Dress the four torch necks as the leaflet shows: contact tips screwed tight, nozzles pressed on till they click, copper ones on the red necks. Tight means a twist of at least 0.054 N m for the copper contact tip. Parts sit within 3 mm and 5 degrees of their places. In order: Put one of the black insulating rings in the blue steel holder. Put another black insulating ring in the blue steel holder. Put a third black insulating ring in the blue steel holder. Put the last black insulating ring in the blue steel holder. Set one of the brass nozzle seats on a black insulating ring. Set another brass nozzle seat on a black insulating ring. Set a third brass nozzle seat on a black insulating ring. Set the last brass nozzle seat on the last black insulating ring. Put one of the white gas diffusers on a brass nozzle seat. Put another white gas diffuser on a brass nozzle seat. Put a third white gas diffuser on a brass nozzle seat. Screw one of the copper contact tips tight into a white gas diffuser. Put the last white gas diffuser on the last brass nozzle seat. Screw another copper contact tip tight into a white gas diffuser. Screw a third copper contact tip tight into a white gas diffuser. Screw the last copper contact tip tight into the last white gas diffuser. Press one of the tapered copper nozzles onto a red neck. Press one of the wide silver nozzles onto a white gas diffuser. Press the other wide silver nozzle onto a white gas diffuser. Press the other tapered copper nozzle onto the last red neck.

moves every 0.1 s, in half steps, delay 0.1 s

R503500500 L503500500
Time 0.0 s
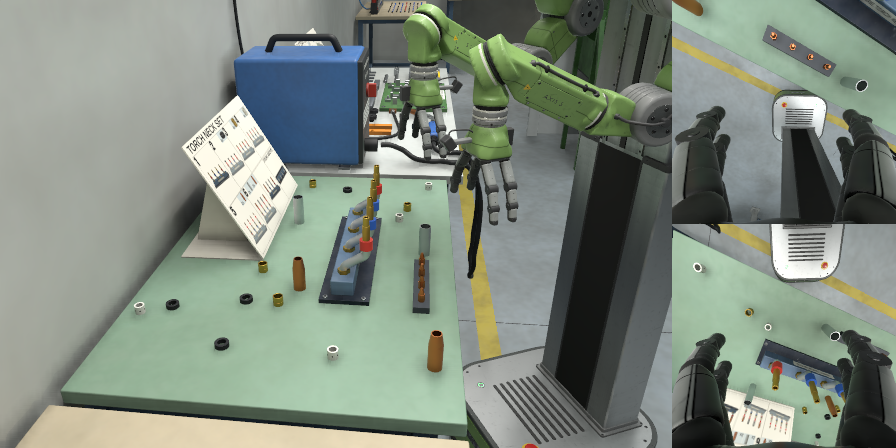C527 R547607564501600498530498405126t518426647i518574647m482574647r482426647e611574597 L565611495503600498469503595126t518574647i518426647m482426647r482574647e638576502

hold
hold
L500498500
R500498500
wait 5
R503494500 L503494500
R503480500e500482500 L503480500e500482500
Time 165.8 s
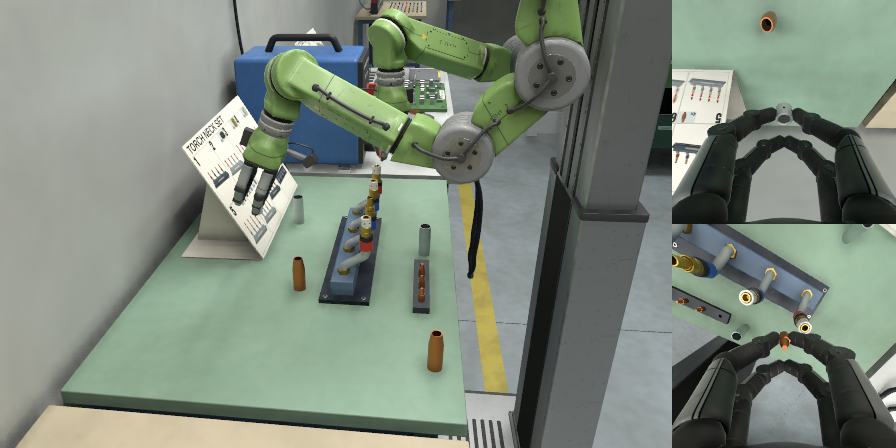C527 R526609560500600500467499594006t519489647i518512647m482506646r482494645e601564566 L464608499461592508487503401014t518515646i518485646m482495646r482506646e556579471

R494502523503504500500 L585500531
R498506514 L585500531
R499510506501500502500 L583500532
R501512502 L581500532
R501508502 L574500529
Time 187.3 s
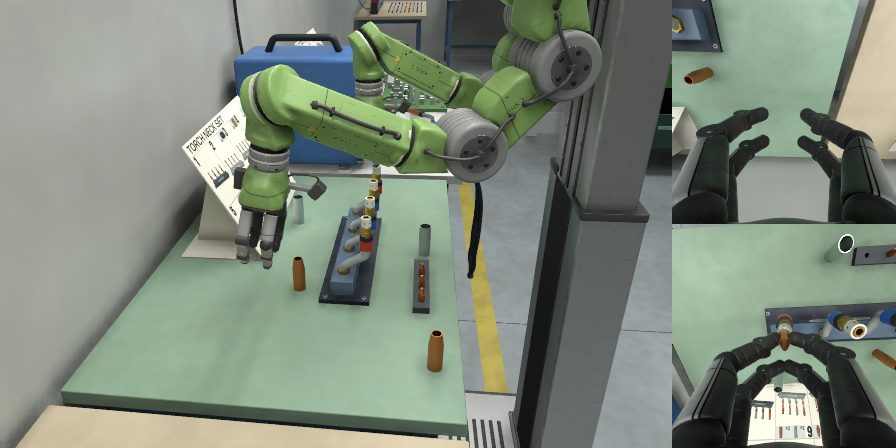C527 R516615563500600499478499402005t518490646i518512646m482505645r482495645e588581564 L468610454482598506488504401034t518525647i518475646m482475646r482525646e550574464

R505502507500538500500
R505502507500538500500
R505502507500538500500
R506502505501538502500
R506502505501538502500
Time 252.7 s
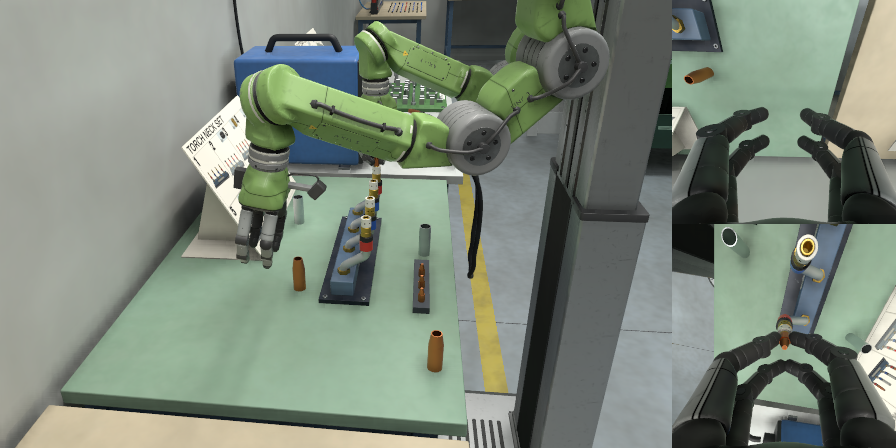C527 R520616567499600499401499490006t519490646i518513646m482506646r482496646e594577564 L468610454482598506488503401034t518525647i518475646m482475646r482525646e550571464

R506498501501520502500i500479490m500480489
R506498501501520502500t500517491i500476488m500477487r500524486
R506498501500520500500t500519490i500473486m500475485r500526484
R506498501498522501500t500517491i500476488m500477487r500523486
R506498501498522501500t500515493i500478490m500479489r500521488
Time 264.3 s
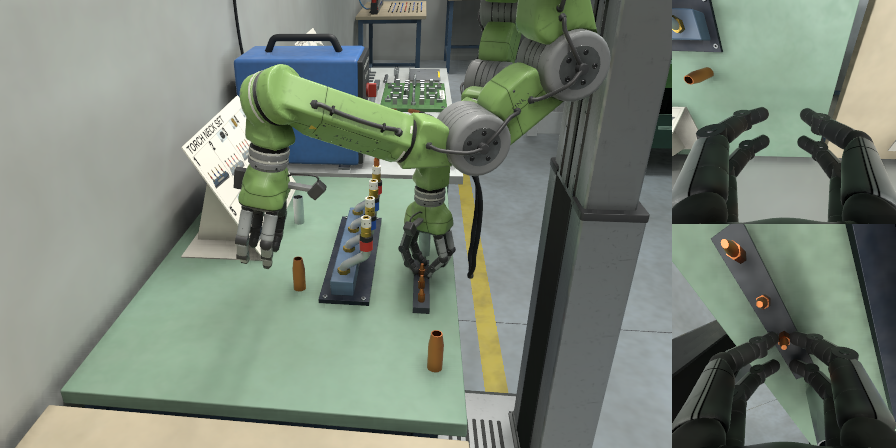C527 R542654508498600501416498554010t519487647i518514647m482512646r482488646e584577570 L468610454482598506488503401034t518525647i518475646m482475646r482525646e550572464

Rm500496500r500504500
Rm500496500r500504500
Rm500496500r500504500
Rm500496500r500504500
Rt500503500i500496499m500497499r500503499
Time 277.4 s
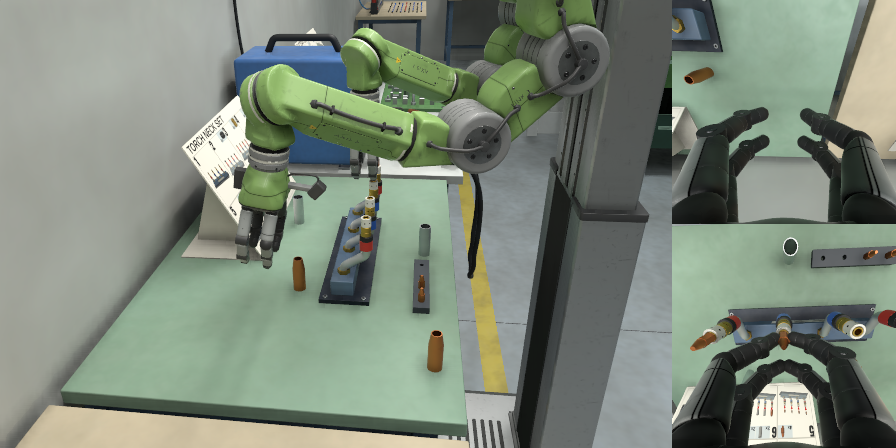C527 R513615541500600498477498403005t518489646i518511646m482505646r482495646e583576565 L468610454482598506488503401034t518525647i518475646m482475646r482525646e551571464

R507500507500548500500e503500500
R507500507500548500500e504500502
R509500506500548500500e506500501
R509500506500546500500e506502501
R511498505500546500500i499477488e507500503
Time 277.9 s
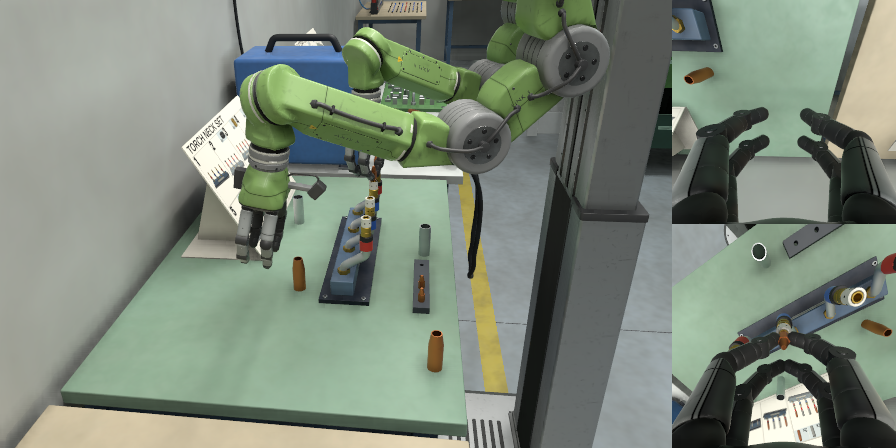C527 R514615543499600498437498423005t518490646i518511646m482505646r482495646e585576566 L468610454482598506488503401034t518525647i518475646m482475646r482525646e551571464

R512498504500546500500i499477488e508498501
R514498502500548500500i499477488e508498501
R513498501500548500500i499477488e509498503
R514500500500546500500i498476488e508498501
R514500500500546500500i498476488e508502501
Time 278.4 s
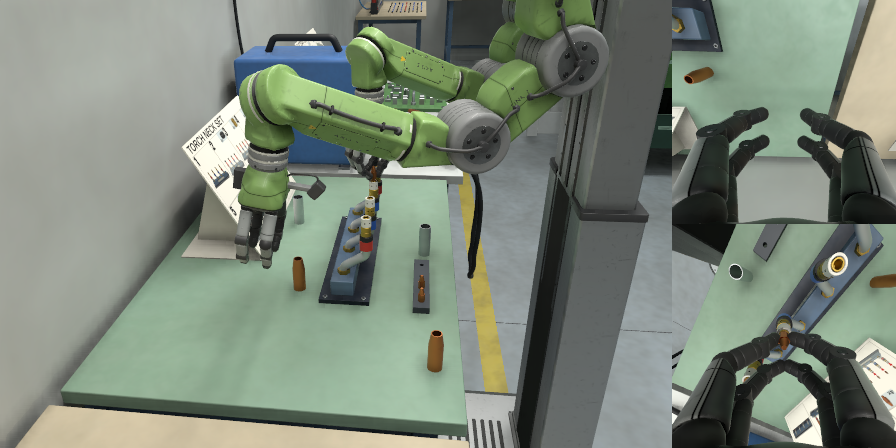C527 R515615544498600499409498458005t518490646i518512646m482505646r482495646e587576567 L468610454482598506488503401034t518525647i518475646m482475646r482525646e551571464

R514500500499546498500i498476488e507504503
R514500500499546498500i498476488e508500501
R513500498500548500500i498476488e509500503
R513500498500548500500i498476488e507504503
R513500498500546500500i498476488e507506503
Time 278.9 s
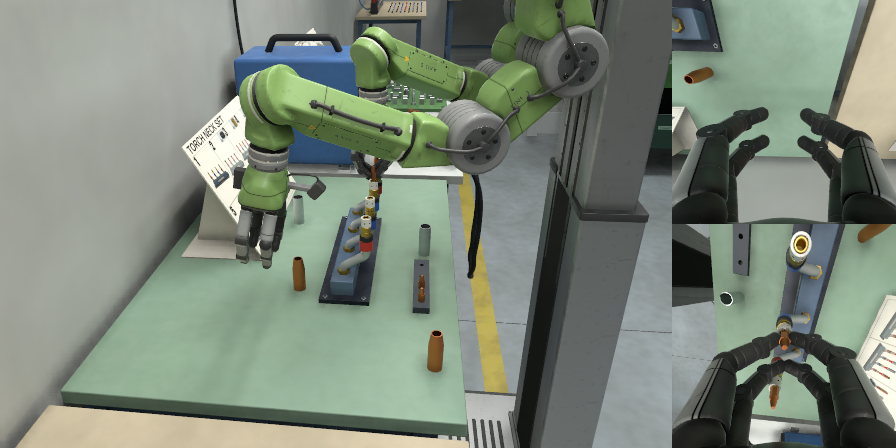C527 R517615545498600500400498503005t518491646i518512646m482505646r482495646e589577567 L468610454482598506488503401034t518525647i518475646m482475646r482525646e551571464

R512502496500546500500i498476488
R512502496500546500500i498476488
R512500496499542498500i498476488
R509500496499536498500i498476488
R508500497500526500500i498476488
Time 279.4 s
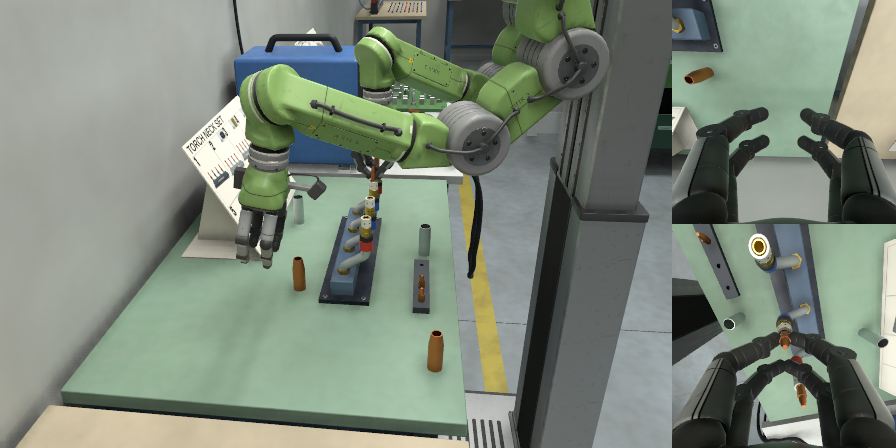C527 R519615545498600500410498543005t518490646i518512646m482505646r482495646e589579567 L468610454482598506488503401034t518525647i518475646m482475646r482525646e551572464

R508500497500518500500i498475487
Ri498476488
R504500499500502500500i498476488
Ri498476488
Ri498475488
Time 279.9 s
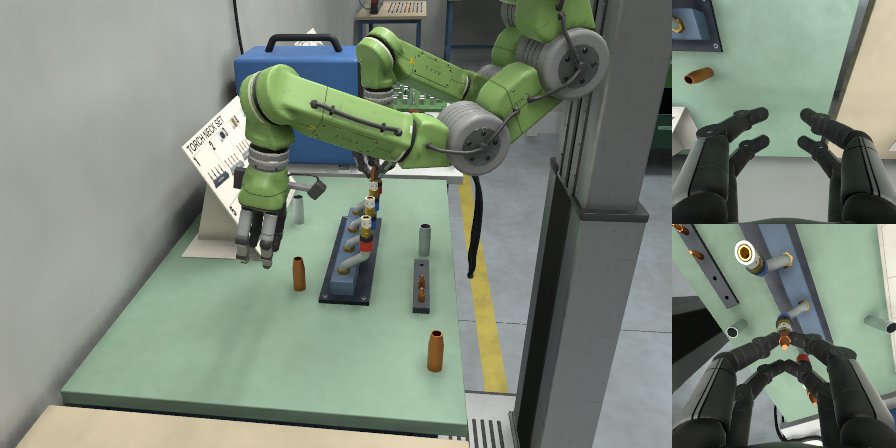C527 R520615545498600501414498551005t518490646i518512646m482505646r482495646e590579568 L468610454482598506488503401034t518525647i518475646m482475646r482525646e551572464

Rt500510495i498481491m500482491r500518491
Rt500503499i499493498m500494498r500506498
Rt500499500i500501500m500501500r500499500
Rt500499500i500501500m500501500
Rt500498500i500501500m500502500r500498500
Rt500497500i500501500
Rt500494500i500505499m500507499r500493499
Rt500491500i500509499m500512500r500487500
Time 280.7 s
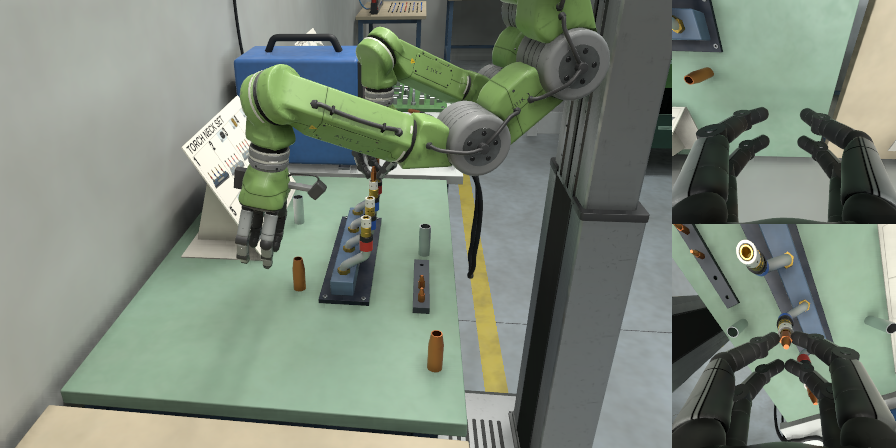C527 R520615545498600500414498550012t518487646i518516647m482508646r482492647e590579568 L468610454482598506488503401034t518525647i518475646m482475646r482525646e550572464

Rt500494500
Rt500496501i500504501m500508501
R503500500500498500500i500499500
R501500502500490500500i500498500
R500500500500480500500i500498500r500499500
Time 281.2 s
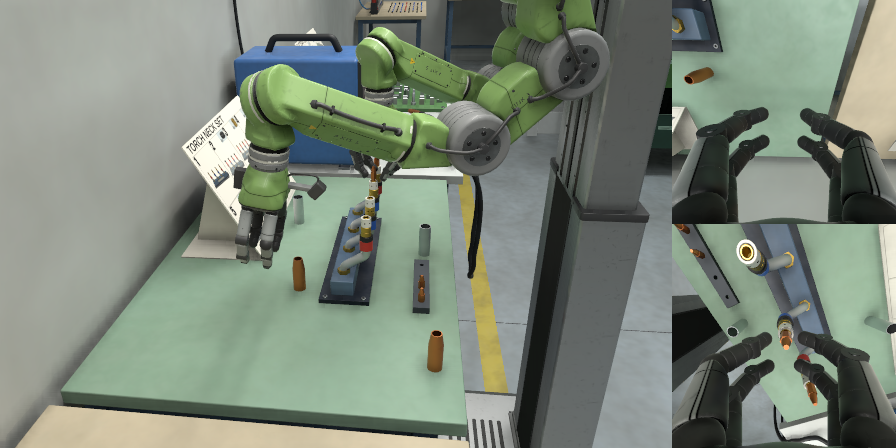C527 R520615545498600500413498549027t518479647i518522646m482520647r482480647e590579568 L468610454482598506488503401034t518525647i518475646m482475646r482525646e550572464

R498498501500466500500
R495498503500454500500
R493498505500444500500
R492498506500438500500
R492500503500434500500
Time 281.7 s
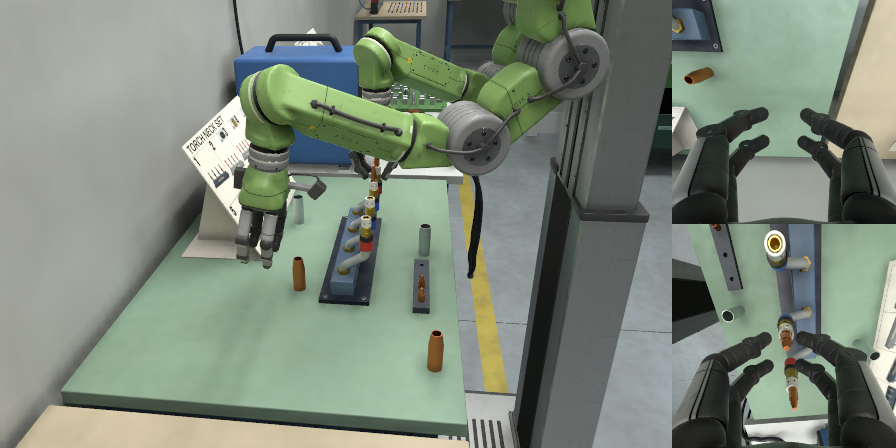C527 R518615545499600500401499510026t518479647i518521646m482520647r482479647e588577567 L468610454482598506488503401034t518525647i518475646m482475646r482525646e550572464

R493500500498434501500
R492498499498434501500
R492498499500434500500
R493500497501434502500
R494500495500436500500e497486500
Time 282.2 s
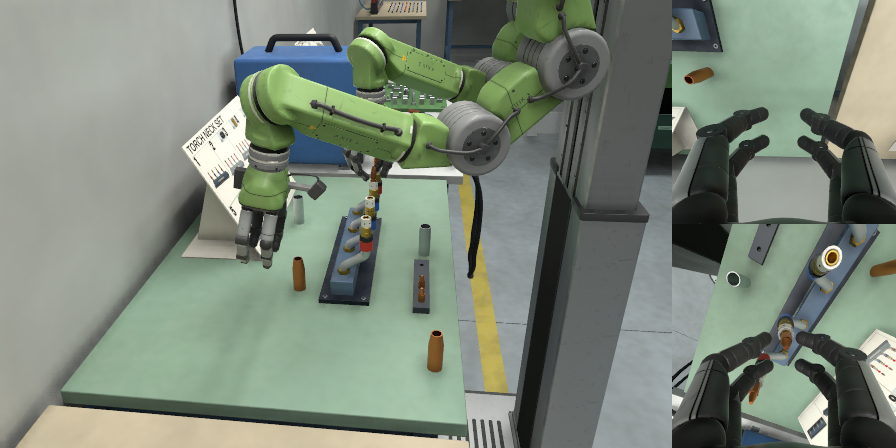C527 R515615544499600499414499450026t518479647i518521646m482520647r482479647e587575566 L468610454482598506488503401034t518525647i518475646m482475646r482525646e550572464

R493500493500434500500e494484499
R494500492500434500500e494488499
R497498492500434500500e497490500
R497496492498434501500e497490500
R499496491498434501500e498488501
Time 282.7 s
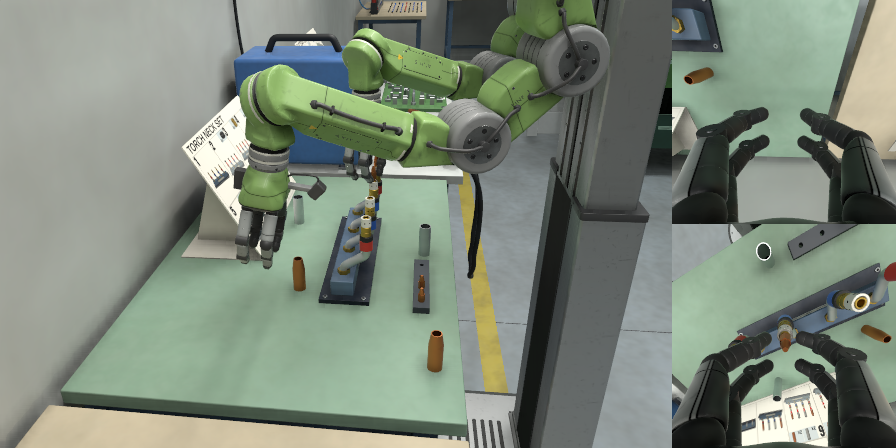C527 R514615542500600498459499409026t518479647i518521646m482520647r482479647e585571566 L468610454482598506488503401034t518525647i518475646m482475646r482525646e551571464

R500498490500434500500
R500500490501434502500
R500500490498434501500
R503500491500436500500
R506500491500436500500
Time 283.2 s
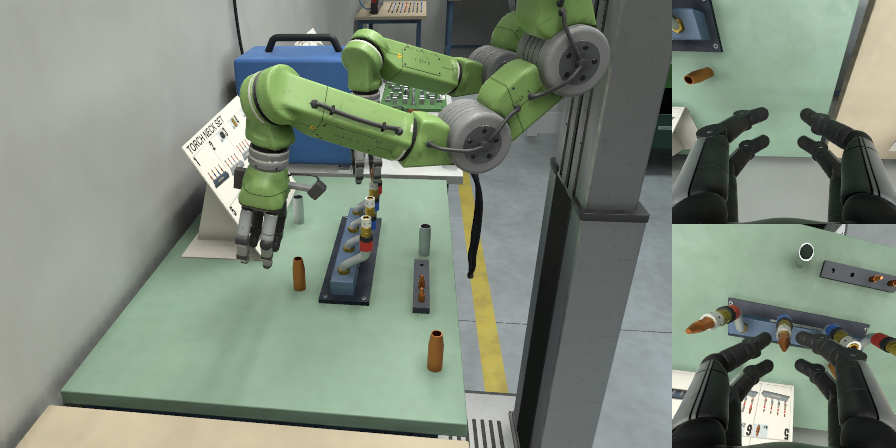C527 R514615539501600498521498402026t518479647i518521646m482520647r482479647e584568566 L468610454482598506488503401034t518525647i518475646m482475646r482525646e551571464

R506500491500434500500
R504498492498434501500
R507498493500434500500
R509498492500434500500
R510498493500434500500
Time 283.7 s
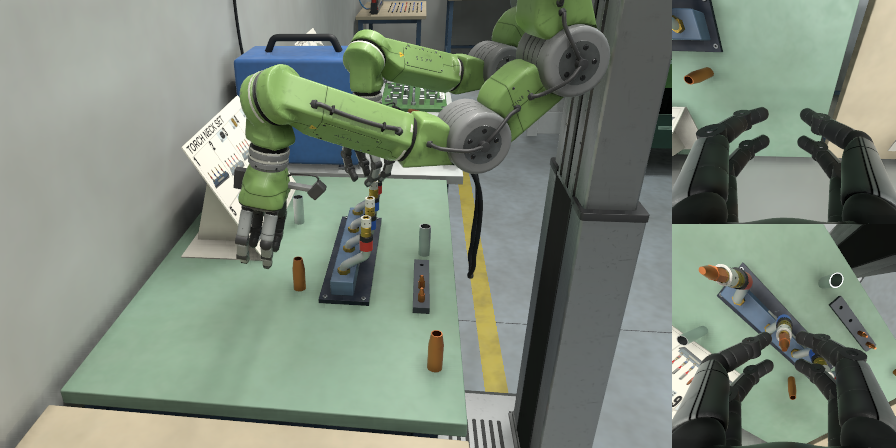C527 R515615537502600499574498433026t518479647i518521646m482520647r482479647e585566566 L468610454482598506488503401034t518525647i518475646m482475646r482525646e551571464

R511498495498434501500e508482504
R511498495498434501500e508486504
R512500496500434500500e508498504
R512498496501434502500e508502504
R512498499500434500500e508502504
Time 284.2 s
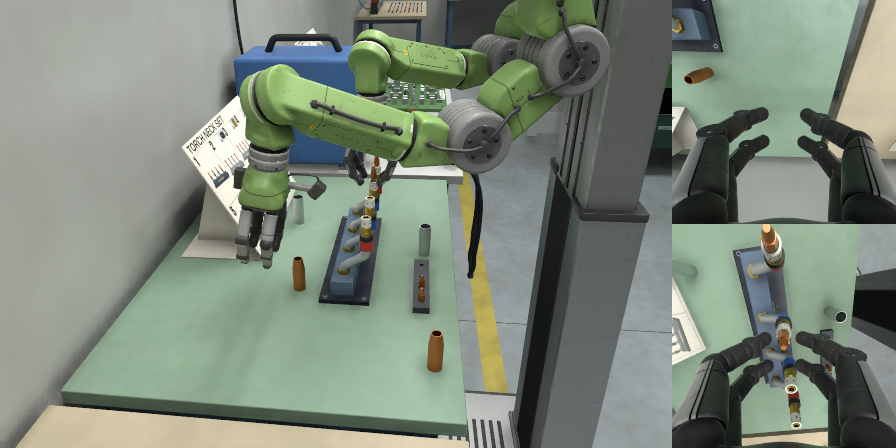C527 R518615536502600500599498490026t518479647i518521646m482520647r482479647e587564567 L468610454482598506488503401034t518525647i518475646m482475646r482525646e551571464

R513500501500434500500e508502504
R513500501500436500500e509504503
R514498502500434500500e509506503
R513500505500434500500e509508503
R511500505500434500500e509504503
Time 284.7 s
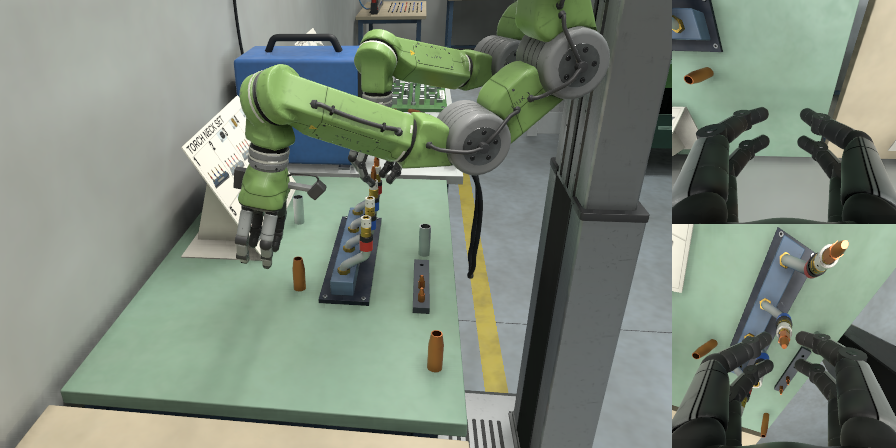C527 R521615537501600501587498550026t518479647i518521646m482520647r482479647e589565569 L468610454482598506488503401034t518525647i518475646m482475646r482525646e550572464

R509500506500434500500e507504503 Le500498500
R508498509500434500500e508502501
R508498509500436500500e508504501 Le500498500
R508500509500434500500e508500501
R506500508500434500500e506504501 Le500496500
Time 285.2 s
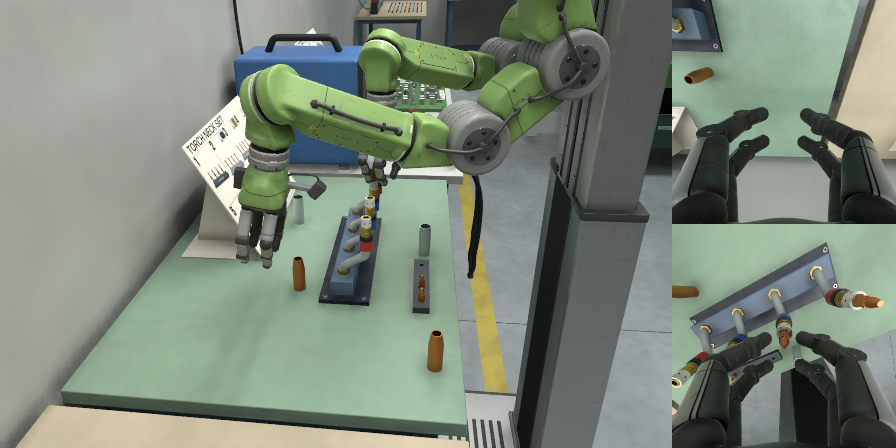C527 R522615539500600502541498591026t518479647i518521646m482520647r482479647e592565570 L468610454482598506488503401034t518525647i518475646m482475646r482525646e550571464

R506500508500440500500e506502501
R505498507500450500500e504502499
R502498506500462500500e502506499 Le500498500
R501500504500474500500
R501500502500486500500
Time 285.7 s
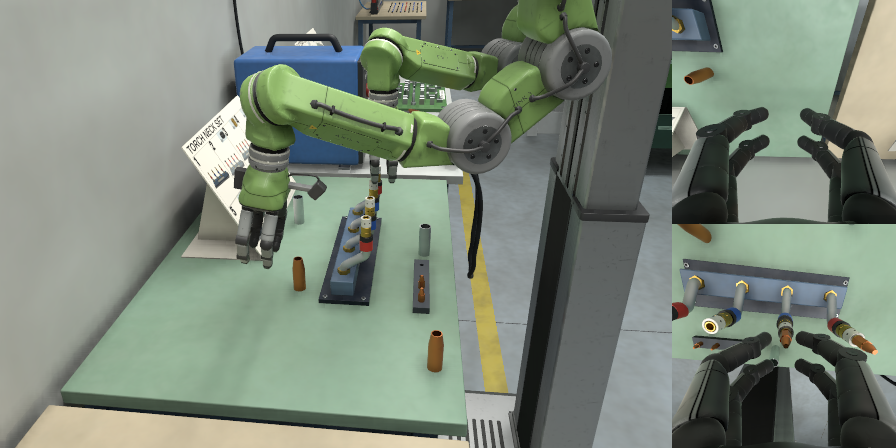C527 R522615541500600502495498600026t518479647i518521646m482520647r482479647e592566570 L468610454482598506488503401034t518525647i518475646m482475646r482525646e551571464

hold
hold
R502498503
hold
R502498503
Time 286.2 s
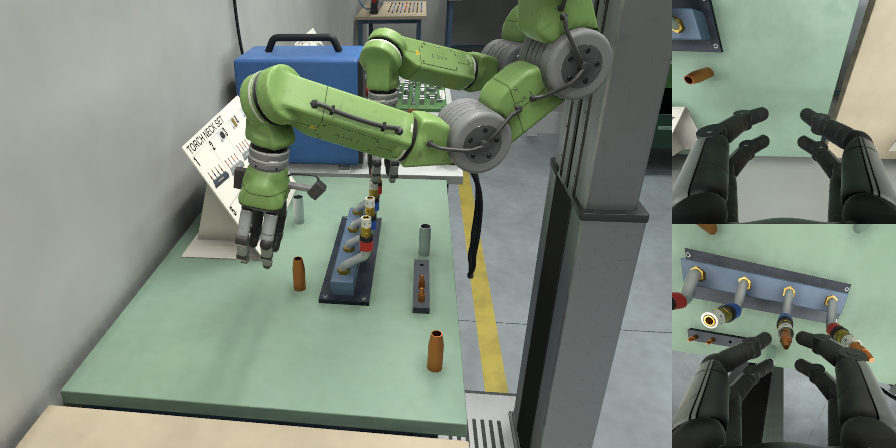C527 R522615542500600502491498600026t518479647i518521646m482520647r482479647e593566570 L468610454482598506488503401034t518525647i518475646m482475646r482525646e551571464

Rt500503500i500498500m500497500r500503500
Rt500506500i500495500m500495500r500505500
Rm500495500r500505500
Rt500506500i500495500m500495500r500505500
Rt500506500i500495500m500495500r500505500
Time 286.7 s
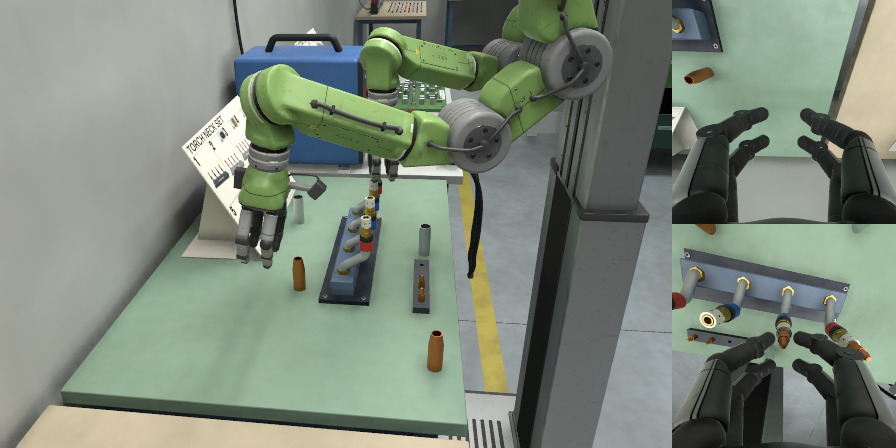C527 R522615542500600502491498600016t518485647i518517646m482516647r482483647e593566570 L468610454482598506488503401034t518525647i518475646m482475646r482525646e551571464

Rt500506500i500495500m500495500r500505500
Rt500503500i500495500m500495500r500505500
Rt500500499i500495500m500495500r500505500
Ri500500499m500494500r500505500
Ri500500499m500494500r500505500
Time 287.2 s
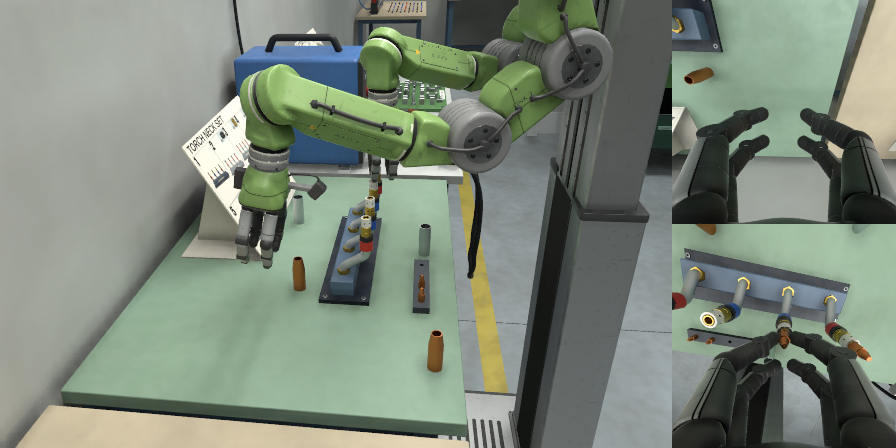C527 R522615542499600502491498600009t518488647i518513647m482509647r482490647e593566570 L468610454482598506488503401034t518525647i518475646m482475646r482525646e551571464

Rt500502499i500497499m500498499r500502499
Rt500509497i500487496m500491495r500509495
Rt500515494i500479491m500483490r500518490
R502498499500508500500t500518492i500474487m500478487r500523487
R500498497500516500500r500521488
